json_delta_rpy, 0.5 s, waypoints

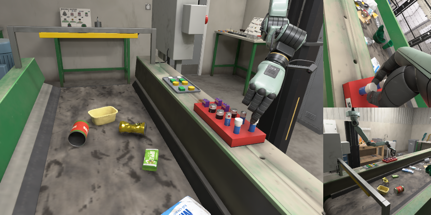R 521 528 281, 19 -16 -97, 74 67 3, 7, tips 22 36 149, 25 71 151, 8 54 76, -13 52 67. Base. Camera 997 1055 590, -29 -86 -41, -95 30 5

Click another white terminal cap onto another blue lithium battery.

{"arm": {"position": {"x": 0.0, "y": 0.0, "z": 4.0}, "rotation": {"roll": 0.5, "pitch": -0.1, "yaw": 0.0}, "grip": 0.00, "thumb": {"thumb_x": 3.8, "thumb_y": 21.6, "thumb_z": -5.8}, "index": {"index_x": -0.4, "index_y": -20.0, "index_z": -7.3}, "middle": {"middle_x": -0.1, "middle_y": 0.0, "middle_z": 0.4}, "ring": {"ring_x": 0.0, "ring_y": 0.1, "ring_z": 0.0}}, "base": {"forward": -0.2, "left": 0.0, "turn_left": 0.0}}
